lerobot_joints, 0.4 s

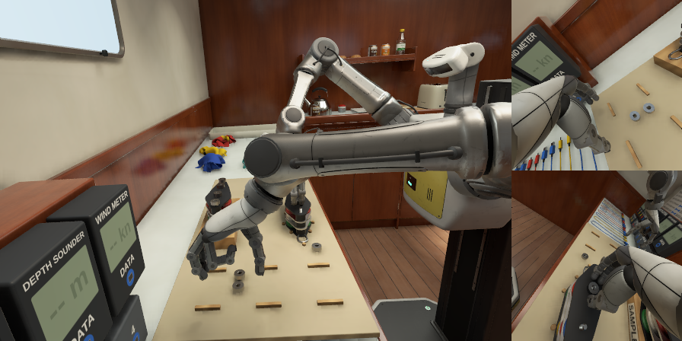R joints 132 45 -133 115 5 18 105, 500 43 919, 0 0 -100, 12 99 0, 31, tips 15 27 134, 26 74 135, 6 74 135, -11 43 71. L joints 109 84 -108 92 -85 49 -149, 662 371 935, 0 -1 -100, -100 0 0, 84, tips 10 -1 134, 25 -101 136, 7 -102 135, -11 -44 71. Torso joints 530. Base. Camera 593 818 1269, 3 -95 -32, -100 -1 -6
{"right_j1.pos": 131.8, "right_j2.pos": 45.3, "right_j3.pos": -133.0, "right_j4.pos": 114.9, "right_j5.pos": 5.1, "right_j6.pos": 17.8, "right_j7.pos": 105.0, "right_grip.pos": 30, "right_thumb_x.pos": 14.6, "right_thumb_y.pos": 26.8, "right_thumb_z.pos": 134.2, "right_index_x.pos": 25.8, "right_index_y.pos": 74.4, "right_index_z.pos": 135.0, "right_middle_x.pos": 6.2, "right_middle_y.pos": 73.8, "right_middle_z.pos": 134.8, "right_ring_x.pos": -11.0, "right_ring_y.pos": 43.3, "right_ring_z.pos": 70.7, "left_j1.pos": 109.0, "left_j2.pos": 84.4, "left_j3.pos": -108.0, "left_j4.pos": 92.2, "left_j5.pos": -85.1, "left_j6.pos": 48.8, "left_j7.pos": -149.1, "left_grip.pos": 81, "left_thumb_x.pos": 10.4, "left_thumb_y.pos": -0.6, "left_thumb_z.pos": 134.0, "left_index_x.pos": 25.5, "left_index_y.pos": -100.7, "left_index_z.pos": 135.6, "left_middle_x.pos": 6.6, "left_middle_y.pos": -101.6, "left_middle_z.pos": 135.4, "left_ring_x.pos": -10.7, "left_ring_y.pos": -43.6, "left_ring_z.pos": 71.1, "t1.pos": 530.3, "forward.pos": 0.0, "left.pos": 0.0, "turn_left.pos": 0.0}

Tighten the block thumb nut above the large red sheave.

{"right_j1.pos": 131.9, "right_j2.pos": 45.3, "right_j3.pos": -133.0, "right_j4.pos": 114.9, "right_j5.pos": 5.1, "right_j6.pos": 17.8, "right_j7.pos": 105.0, "right_grip.pos": 19, "right_thumb_x.pos": 16.1, "right_thumb_y.pos": 33.7, "right_thumb_z.pos": 134.2, "right_index_x.pos": 25.8, "right_index_y.pos": 68.7, "right_index_z.pos": 135.0, "right_middle_x.pos": 7.0, "right_middle_y.pos": 68.1, "right_middle_z.pos": 134.8, "right_ring_x.pos": -11.0, "right_ring_y.pos": 43.1, "right_ring_z.pos": 71.0, "left_j1.pos": 109.0, "left_j2.pos": 84.5, "left_j3.pos": -108.0, "left_j4.pos": 92.3, "left_j5.pos": -85.1, "left_j6.pos": 48.8, "left_j7.pos": -149.1, "left_grip.pos": 81, "left_thumb_x.pos": 10.4, "left_thumb_y.pos": -0.7, "left_thumb_z.pos": 134.0, "left_index_x.pos": 25.5, "left_index_y.pos": -100.9, "left_index_z.pos": 135.5, "left_middle_x.pos": 6.6, "left_middle_y.pos": -101.5, "left_middle_z.pos": 135.4, "left_ring_x.pos": -10.7, "left_ring_y.pos": -43.6, "left_ring_z.pos": 71.2, "t1.pos": 530.3, "forward.pos": 0.0, "left.pos": 0.1, "turn_left.pos": 0.0}
